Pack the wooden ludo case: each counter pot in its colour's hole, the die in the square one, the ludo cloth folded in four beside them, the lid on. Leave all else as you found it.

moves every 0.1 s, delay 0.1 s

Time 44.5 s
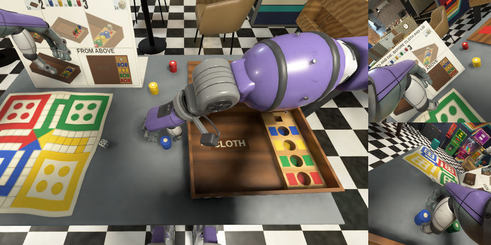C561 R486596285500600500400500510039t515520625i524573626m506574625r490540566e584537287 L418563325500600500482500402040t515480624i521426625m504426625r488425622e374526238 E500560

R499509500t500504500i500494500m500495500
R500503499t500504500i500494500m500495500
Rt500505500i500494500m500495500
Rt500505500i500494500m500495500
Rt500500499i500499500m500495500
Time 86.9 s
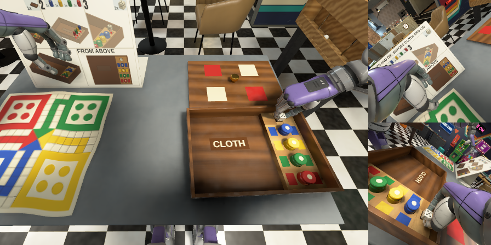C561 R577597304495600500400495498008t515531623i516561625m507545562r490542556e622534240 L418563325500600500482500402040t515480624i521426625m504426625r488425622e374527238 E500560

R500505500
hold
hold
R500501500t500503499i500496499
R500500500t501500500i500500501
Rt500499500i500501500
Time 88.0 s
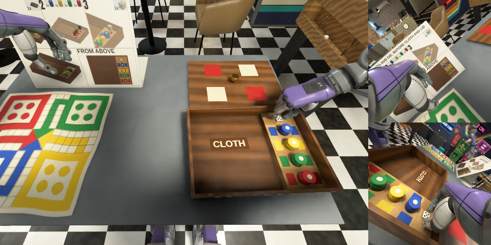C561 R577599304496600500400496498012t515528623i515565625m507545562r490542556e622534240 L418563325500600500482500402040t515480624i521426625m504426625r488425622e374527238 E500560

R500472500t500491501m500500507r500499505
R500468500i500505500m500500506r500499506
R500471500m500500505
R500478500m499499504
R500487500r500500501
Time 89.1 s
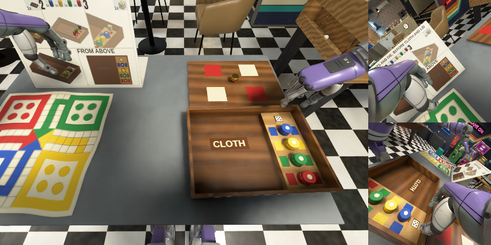C561 R577582304495600500400495498029t515516624i515577625m506544574r490540566e623531238 L418563325500600500482500402040t515480624i521426625m504426625r488425622e374527238 E500560

B492512500
B489516501
B487520501
B484523501
B482526500
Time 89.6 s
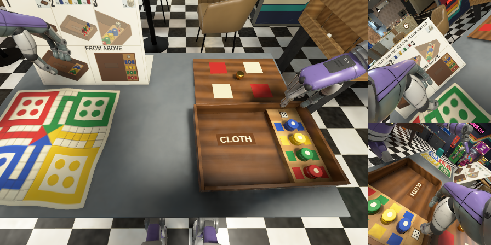C561 R577582304495600500400495498029t515516624i515577625m506544574r490540566e622531238 L418563325500600500482500402040t515480624i521426625m504426625r488425622e374527238 E500560

B480529501
B478532501
B477534501
B476536501
B475537501
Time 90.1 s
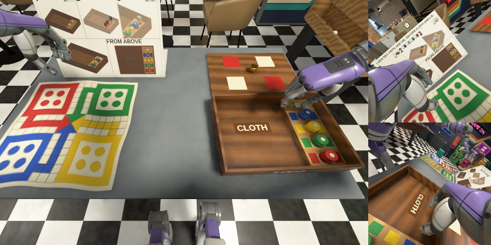C561 R577582304495600500400495498029t515516624i515577625m506544574r490540566e621531237 L418563325500600500482500402040t515480624i521426625m504426625r488425622e372527237 E500560

B474538501
B474539501
B474539501
B474539501
B474538501
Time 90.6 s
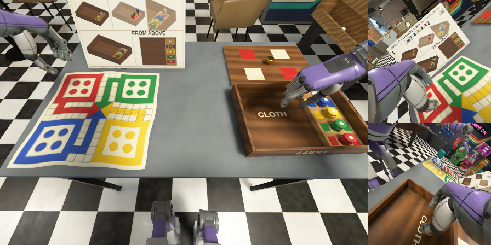C561 R577582304495600500400495498029t515516624i515577625m506544574r490540566e623531238 L418563325500600500482500402040t515480624i521426625m504426625r488425622e374527238 E500560

B475537501
B476536501
B477534501
B479530501
B481527501
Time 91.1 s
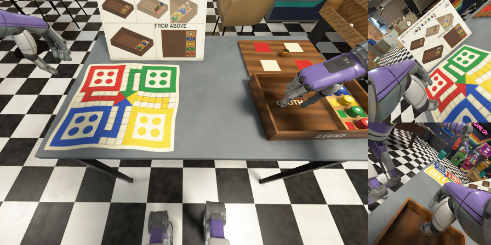C561 R577582304496600500400496498029t515516624i515577625m506544574r490540566e622531237 L418563325500600500482500402040t515480624i521426625m504426625r488425622e373527237 E500560

B483525501
B486521501
B488518501
B491514500
B493510500
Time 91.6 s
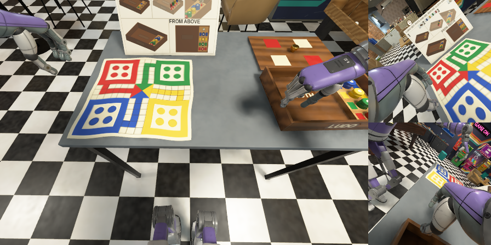C561 R577582304496600500400496498029t515516624i515577625m506544574r490540566e623531238 L418563325500600500482500402040t515480624i521426625m504426625r488425622e375527238 E500560

B496506500
hold
hold
hold
Rt500498500i500503500m500500502
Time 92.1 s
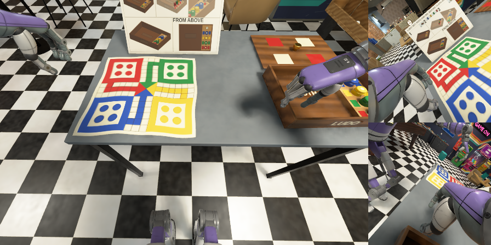C561 R577582304495600500400495498029t515516624i515577625m506544574r490540566e623531238 L418563325500600500482500402040t515480624i521426625m504426625r488425622e374527238 E500560

Rt500491501i502511501m499502516
Rt500481501i505520501m498514537
Rt500476499i506520500m499545546
Rt500481497i506516497m501558532
Ri504509498m502540514
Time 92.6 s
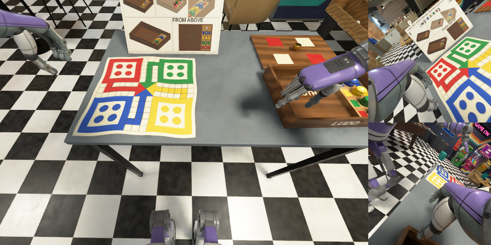C561 R577582304495600500400495498077t515494625i521600626m504572621r490540566e623531238 L418563325500600500482500402040t515480624i521426625m504426625r488425622e374527238 E500560

Rm501523501
hold
hold
hold
hold
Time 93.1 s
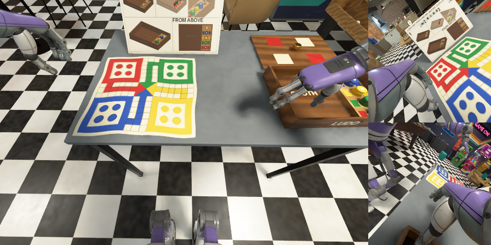C561 R577582304495600500400495498096t515488623i524606624m506606626r490540566e623531238 L418563325500600500482500402040t515480624i521426625m504426625r488425622e374527238 E500560

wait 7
R491501501500504500500t500511501i500492501m500495499 L501509506500499500500t500505500i500495500m500495500r500495500
R482502501500509500500t500516501i500486501m500489499 L502519514500498500500t500511500i500489500m500489500r500489500
R473503502500513500500t500515501i500486501m500489500 L502529522500497500500t500513500i500487500m500488500r500488500
R467503503500516500500t500507500i500495500m500487500 L503536527500496500500
R464504505500518500500t500503500i500495500m500495500 L503540530500495500500m500496500
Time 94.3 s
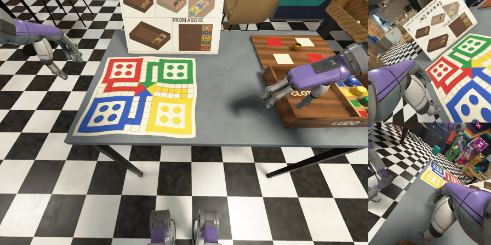C561 R567583305496600501401496515073t515504624i524591626m506593625r490540566e623531238 L419574333500600500486500401064t515493624i521413625m504414625r488413622e377531245 E500560

R465504506499519500500m500495500 L504541530500495500500i500499500
R465504507499519500500t500505500i500499500m500499500 L503543526501495500500
R466503507500519500500t500501500i500499500m500498500 L502542519501495501500
R467503509501519500500 L501535510501496501500
R467503510500519500500 L501526504501497500500e504506506
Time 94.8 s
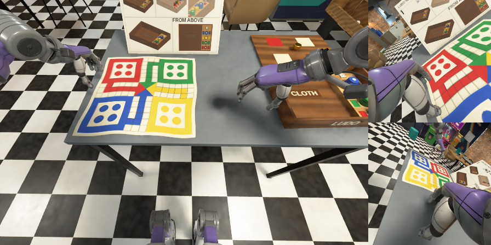C561 R550585309497600500411497545066t515507624i524588625m506589625r490540566e621533242 L420593344500600499494499400067t515494624i521412625m504412625r488412622e381538254 E500560

R466503512500518500500e489504526 L500514501
R465503514500519500500
R466503517500519500500
R467503519500519500500
R468503521500519500500
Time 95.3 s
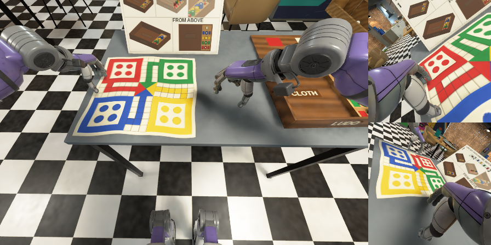C561 R533587316498600501431498572067t515506624i524588625m506588625r490540566e615537257 L421599345500600500496500400067t515494624i521412625m504412625r488412622e382540255 E500560

R469503522500519500500
R471503523500519500500
R471504525500519500500
R472504525500519499500e464506531
R473504525500519499500
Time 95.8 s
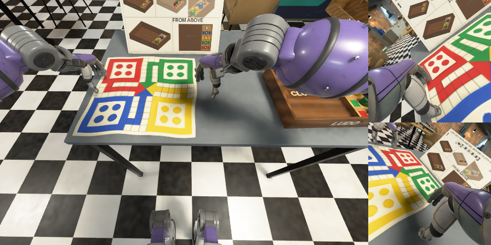C561 R515589330499600501463499593067t515506624i524588625m506588625r490540566e595543278 L421598345500600500496500400067t515494624i521412625m504412625r488412622e382540255 E500560

R474504524500519499500
R475507522500519500500
R481513517500518500500
R487519511500517499500
R493520506500514499500
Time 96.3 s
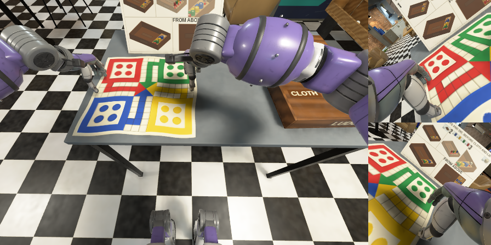C561 R505593340499600500492500600067t515506624i524588625m506588625r490540566e580547287 L421598345500600500495500400067t515494624i521412625m504412625r488412622e382540255 E500560

R497517502500510500500
R500510500500505500500
hold
R501501500
hold
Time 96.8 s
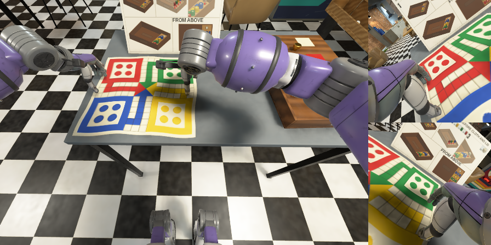C561 R503598341500600500505500600067t515506624i524588625m506588625r490540566e573551288 L421598345500600500495500400067t515494624i521412625m504412625r488412622e382540255 E500560

hold
hold
R499507501 L499507501
R499514501e499503499 L499515502
R499518501 L499518502
R499515501 L499515502
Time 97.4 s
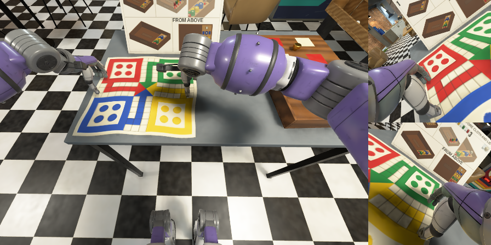C561 R503602341500600500504500600067t515506624i524588625m506588625r490540566e573552288 L420602345500600500495500400067t515494624i521412625m504412625r488412622e383542256 E500560

R499510499 L499510500
hold
Rm501500501
Rt500499501m501499501
Rt500504501i500498500m501497501 Lt500496501i500503500m500503501r500503500
Rt500506500i500495500m500495500 L500504500t500494500i500505500m500505500r500505500
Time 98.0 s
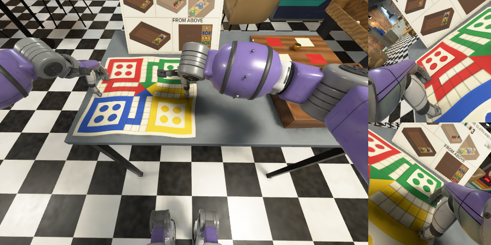C561 R503605342500600501505499600066t515507624i523587625m506588625r490540566e572553288 L420605346500600501495501400067t515494624i521412625m504412625r488412622e383542256 E500560

Rt500504500m500495500 Li500505500
Rt500504500i500495500m500495500 L500504500499501500500t500495500i500505500m500505500r500505500
Rt500505500i500495500m500495500 Lt500495500i500505500m500505501r500505500
R500504501500501500500i500495500 L500504499499500500500t500495500i500505500r500505500
Ri500495500m500495500 Lt500495500i500505500m500505500r500505500
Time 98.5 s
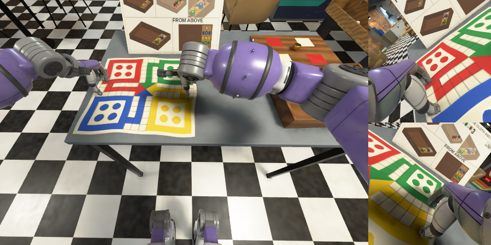C561 R503605342500600501505500600056t514510624i523580625m506581625r490540566e572553288 L420605346500600501495501400053t515488624i521420625m504419625r488421622e383542257 E500560

Rt501505500i500495500m500496500 Lt500496500i500505500m500505500r500505500
Rt501505500i500495500m500496500 Lt500496500i500505500m500505500r500505500
Rt501505500i500495500m500496500 Lt500496500i500505500m500504500r500505500
Rt501505500i500495500m500496500 Lt500496500i500505500m500504500r500505500
Rt500505500i500495500m500496500 Lt500496500i500505500m500504500r500505500
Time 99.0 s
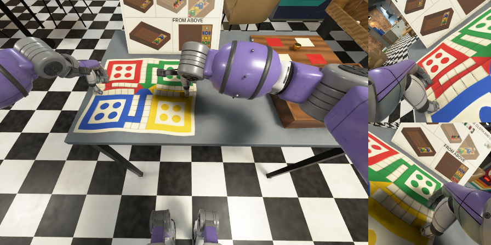C561 R503605342499600501505499600046t515513624i524573625m506575625r490540566e572553288 L420605346500600501495501400043t515483624i521426625m504426625r488429622e383542257 E500560

Rt500505500i500495500m500496500 Lt500495500i500505500m500504500r500505500
Rt500505500i500495500m500496500 Li500505500m500504500r500505500
Rt500505500i500495500m500496500 Lt500495500i500505500m500504500r500505500
Rt500505500i500495500m500496501 Lt500495500i500505500m500504500r500505500
Rt500505500i500494500m500496501 Lt500495500i500505500m500504500r500505500
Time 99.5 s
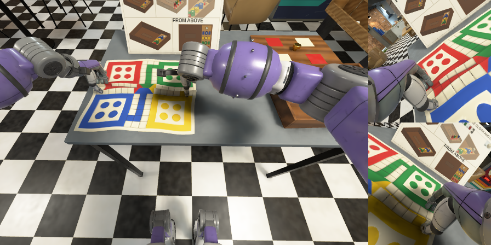C561 R503605342499600501505499600035t515518624i524567626m506569625r490540566e572553288 L420605346500600501495501400031t515478624i521432625m504432625r488437622e383542257 E500560

Rt500505500i500494500m500495500 Lt500495500i500505500m500504500r500505500
Rt500506500i500494500m500495500 Lt501495500i500505500m500504500r500505500
Rt500506500i500494500m500495500 Lt501494500i500505500m500504500r500505500
Rt500506500i500494500m500495500 Lt500494500i500506500m500504501r500506500
Rt500506500i500494500m500495500 Lt500494500i500506500m500504501r500506500
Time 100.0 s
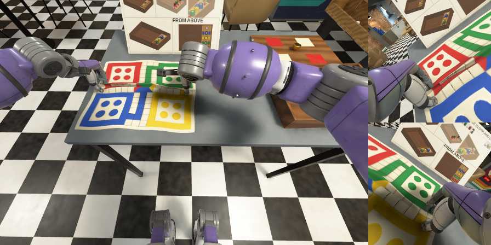C561 R503605342499600501505499600022t515523625i524559626m506562625r490540566e572553288 L420605346500600501495501400021t515473625i521437626m504438625r488444622e383542257 E500560

Rt500506500i500493500m500495500 Lt500494500i500507500m500505500r500506500
Rt500507500i500493500m500495500 Lt500493499i500508499m500506499r500506500
Rt500507500i500492499m500495500 Lt500498500i500503499m500506500
Rt500507500m500495500 Lm500505500
R501504500t500508500m500494500 L500503500m500505500
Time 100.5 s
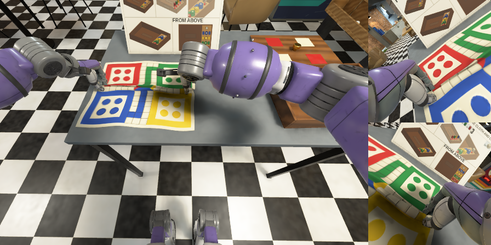C561 R503605342499600501505499600005t515531625i524548625m506553626r490540566e572553288 L420605346500600501495501400008t515468625i521444625m504446625r488452622e383542257 E500560

R499496501t500504500i500499500m500494500 L501495500t500501500m500505500
R497486502500499499500t500505499i499501501m500498499 L503484501m500505500
R497473505500499500500t501513496i498496499m499495497r500500499 L503472504t500493498i500503499m500501499r500499500
R500466507t502521493i497492497m499492495r500500497e499481507 L502466507t501485496i499507497m500501498
R502459513t502525490i497489495m499489494e499476508 L502459513t502479493i499511496m500503497
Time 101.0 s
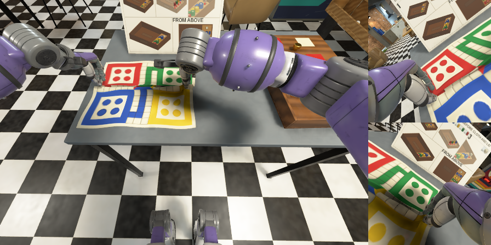C561 R502595343500600500504500600000t515536625i524548625m506549625r490540565e572548290 L421594347500600500495500400000t516462623i521446624m504451624r488452622e383539257 E500560

R505454518r500500497e499474507 L505454518t499499501i500502501m500502501r500501500
R509452523503500500500r500500497 L510453523503500500500t499502502m500498501r500497500
R514455526506500499500i494492496 L513456526506499500500t499501502i500503501
R517458529507500499500r500500497 L516459529507499500500t500497501m500498500
R517460531507500500500t502524491i495491496 L517459530507500500500t501495499i500504499m500501500
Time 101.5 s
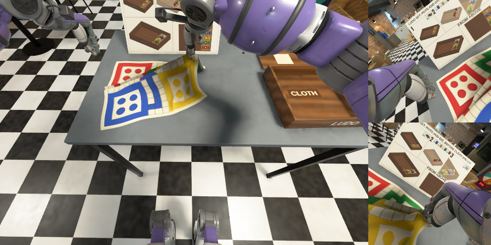C561 R507573354500600505504495600000t515537625i524548625m508549625r490540561e572538292 L426573358500600505496505400000t515460624i521448626m504450625r488449622e387535265 E500560

R517461531507500500500i497489495r500501497e503480501 L517461530507500500500t501487496i500508497m500503499e518487524
R517462529507500500500e502480501 L517462529507500500500t501490496e518486522
R513470523505500500500r500501498e501485501 L514470523505500500500t500497499i500503499m500500499e517490517
R509479516504500500500r500501498 L509479516504500500500t501498499m500499500e512494512
R504489509r500501499 L504490508i499503499m501500500e505496505
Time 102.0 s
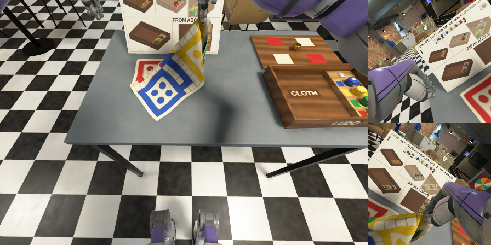C561 R515554370500599516504484599000t515537625i523549625m508549625r490542557e573528293 L434553373501599516496516401000t515458624i522449626m504450625r488449622e398529278 E500560

R502497503r500502499 L501497503m500501500
R500500500 L500500500t501496499
hold
hold
Lt500497499i500503499
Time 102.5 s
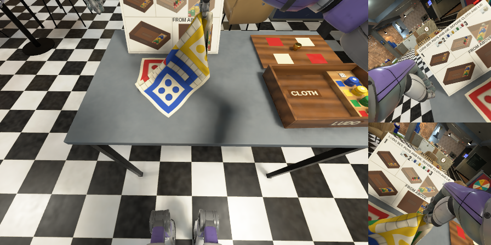C561 R516552370501598517504483598000t515537625i523549625m508549625r490544556e573527293 L435552374501599517496517402000t515459624i521449626m504451625r488449622e398528278 E500560

hold
hold
hold
hold
hold
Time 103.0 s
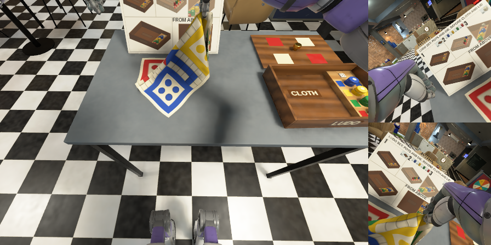C561 R516552370501598517504483598000t515537625i523549625m508549625r490544556e573527293 L435552374501599517496517402000t515459624i522449626m504451625r488449622e398528278 E500560

hold
hold
hold
hold
hold
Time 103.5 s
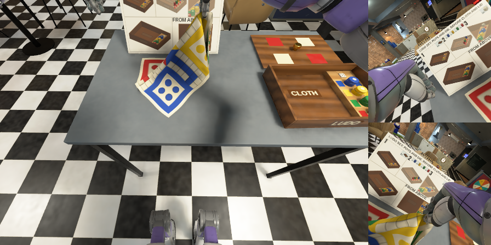C561 R516552370501598517504483598000t515537625i523549625m508549625r490544556e573527293 L435552374501599517496517402000t515459624i522449626m504451625r488449622e398528278 E500560

hold
hold
hold
hold
hold
hold
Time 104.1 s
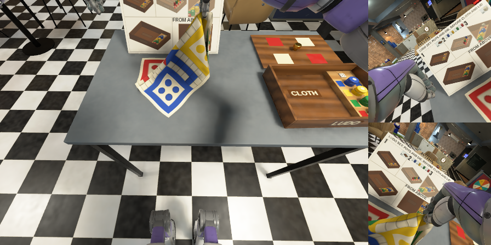C561 R516552370501598517504483598000t515537625i523549625m508549625r490544556e573527293 L435552374501599517496517402000t515459624i522449626m504451625r488449622e398528278 E500560

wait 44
L503504498500499500500t501497499
L507508495499497500500t500505501i500495501m500492502r499492501
L510512491498496500500t500522502i501480502m499477503r499475502
L512514489498495499500t501529501i500467500m500467501r499465500
L514517487498494499500t500530499i499469499m501470499r501473499
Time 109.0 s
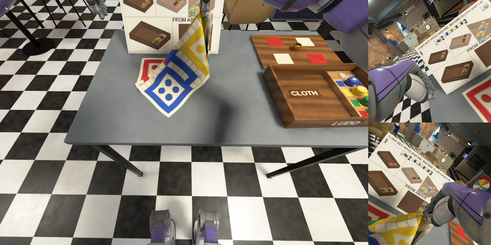C561 R516552370501598517504483598000t515537625i523549625m508549625r490544556e573527293 L437555372500599516499516401009t515465625i522442627m503441627r487439623e398529278 E500560

L517519486498493500500t500519498i499480498m501482498
L519521485497492500500r501494499
L518520485497493499500r500497499
L518521485497493499500
L519521485498492500500
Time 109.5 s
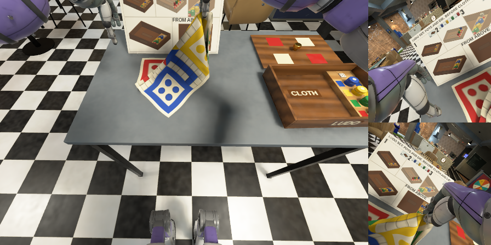C561 R516552370501598517504483598000t515537625i523549625m508549625r490544556e573527293 L446565364500599512512512401069t515495624i521411626m504411626r487411622e399533278 E500560

L519521484497492500500
L519521484497493499500e508507505
L518521485497493499500e509506506
L518521485497492500500
L518522485497492500500
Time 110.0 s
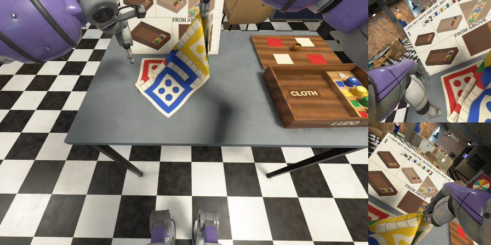C561 R516553370501598517504483598000t515537625i523549625m508549625r490544556e573527293 L455576356499600507526507404070t515496624i521410626m504411626r487410622e403538281 E500560

L517521486498493499500
L514524488497493499500
L511526491497492500500
L506524495498493500500
L503521497498495500500
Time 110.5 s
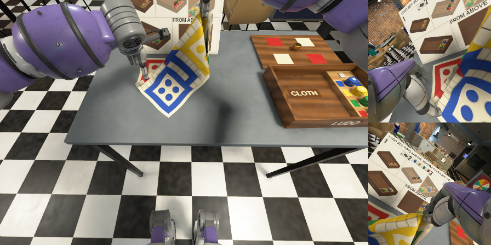C561 R516553370501598517504483598000t515537625i523549625m508549625r490544556e573527293 L464590348499600502541502409070t515496624i521410626m504411626r487410622e410546284 E500560

L501517499498496499500e505505501
L501512500499497499500e503502501
L500506500
hold
hold
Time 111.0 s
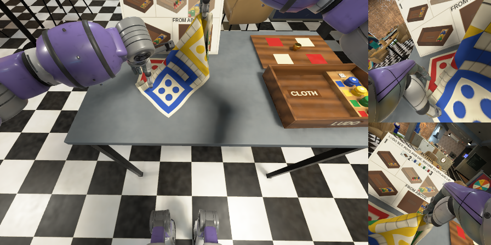C561 R516553370501598517504483598000t515537625i523549625m508549625r490544556e573527293 L464597348500600500546500411070t515496624i521410626m504411626r487410622e412548284 E500560

hold
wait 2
L500509500
L500518500
L500522500
L500519500
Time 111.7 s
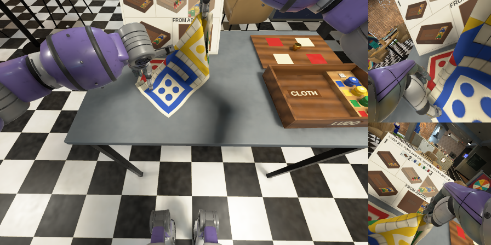C561 R516553370501598517504483598000t515537625i523549625m508549625r490544556e573527293 L464602348500600500546500411070t515496624i521410626m504411626r487410622e412551284 E500560

L500512500
Lm500499500
hold
L500504499499500500500
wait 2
Lt500495501i500503500m500504501r500504500
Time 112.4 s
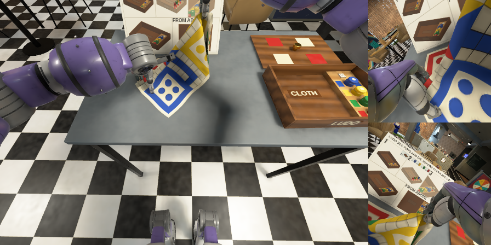C561 R516553370501598517504483598000t515537625i523549625m508549625r490544556e573527293 L464605348500600501546501411070t515496624i521410626m504411625r487410622e413552284 E500560

L500504500499501500500t500494501i500504500m500505501r500505500
Lt500495500r500505500
L500504499i500504500m500505500r500505500
Li500504500m500505500r500505500
Lt501496500i500504500m500505500r500505500
Lt501495500i500504500m500505500r500505500
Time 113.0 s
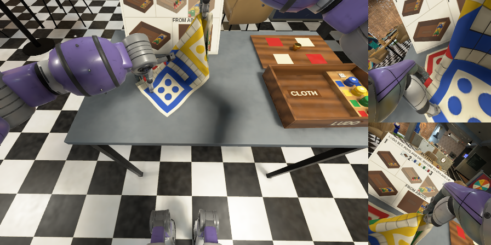C561 R516553370501598517504483598000t515537625i523549625m508549625r490544556e573527293 L464605348500600501545501411060t514491624i521416626m504418625r487419622e413552284 E500560

Li500505500m500505500r500505500
Lt500495500i500505500m500505500r500505500
L500504499t500495500i500505500m500504500r500505500
Lt500495500i500505500m500504500r500505500
Lt500495500i500505500m500504500r500505500
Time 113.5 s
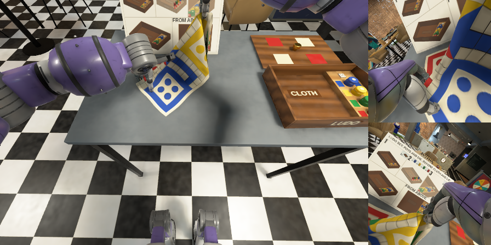C561 R516553370501598517504483598000t515537625i523549625m508549625r490544556e573527293 L464605348500600501545501411050t515487624i521421626m504424625r487426622e413552284 E500560

Lt500495500i500505500m500504500r500505500
Lt500495500i500505500m500504500r500505500
Lt500495500i500506500m500504500r500505500
Lt501495500i500506500m500504500r500505500
Lt501495500i500506500m500504500r500505500
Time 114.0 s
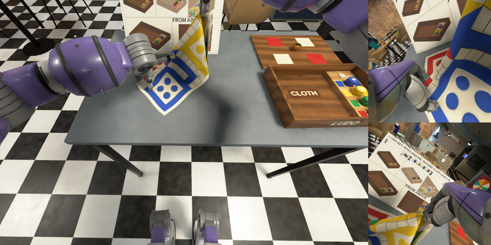C561 R516553370501598517504483598000t515537625i523549625m508549625r490544556e573527293 L464605348500600501545501411037t514481624i521427626m504430625r487434622e413552284 E500560

Lt501495500i500506500m500504500r500505500
Lt500495500i500506500m500504500r500505500
Lt500495500i500506500m500504500r500505500
Lt500495500i500506500m500504501r500505500
Lt500494500i500506500m500504501r500506500
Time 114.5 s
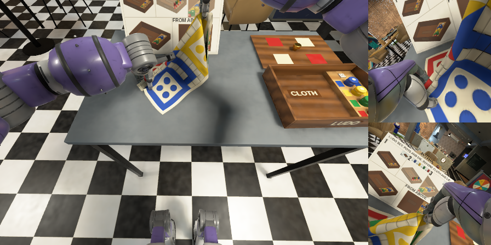C561 R516553370501598517504483598000t515537625i523549625m508549625r490544556e573527293 L464604348500600501545501411025t515475625i521435626m504436625r487441622e413552284 E500560

Lt500494500i500506500m500505500r500506500
Lt500494500i500507500m500505500r500506500
Lt500494500i500507500m500505500r500506499
Lt500494500i500507500m500505500r500505499
Lt500494500i500507499m500505500
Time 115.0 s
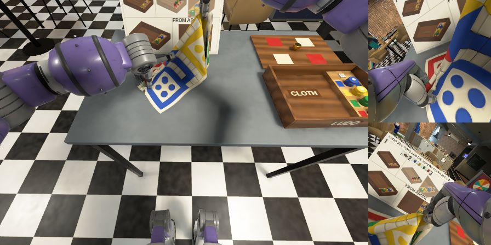C561 R516553370501598517504483598000t515537625i523549625m508549625r490544556e573527293 L464604349500600501545501411007t515467625i521445626m504445625r487451622e413552284 E500560

L500503499t500493499i500508498m500505500
L499495499t500494499m500505500
L498486501t500496499i500503499
L496477504501502500500t501487496i499507497m500503498
L492473508501504500500t501479493i498511496m501505497e491484500
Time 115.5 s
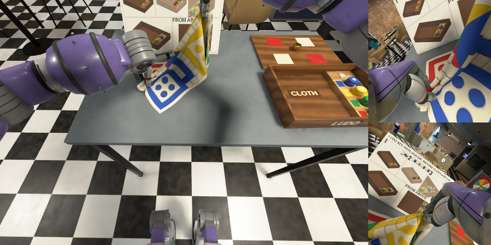C561 R516553370501598517504483598000t515537625i523549625m508549625r490544556e573527293 L464601348500600500545500411001t515465625i521450626m504449626r487453621e411549284 E500560

L487471513502507501500t502473490i498514494m501507496e489481499
L483471517503509501500
L481469520503509500500i500515494
L481470520503509500500t503475490
L481469520504510501500
